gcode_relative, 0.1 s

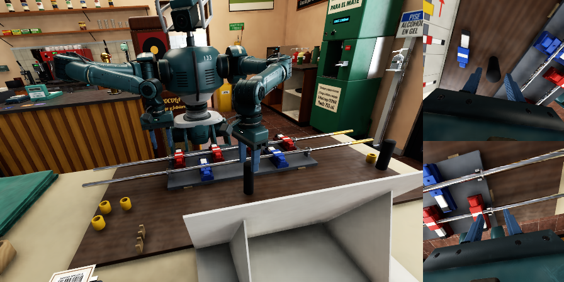R 369 -175 126, 0 0 -100, 0 -100 0, 43. L 584 89 124, 0 0 -100, -96 -26 0, 50. Base. Camera 1057 -83 438, -90 13 -43, 17 98 -7

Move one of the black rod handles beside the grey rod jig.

T2 G91 G1 X0.3 Y0.2 Z-3.1
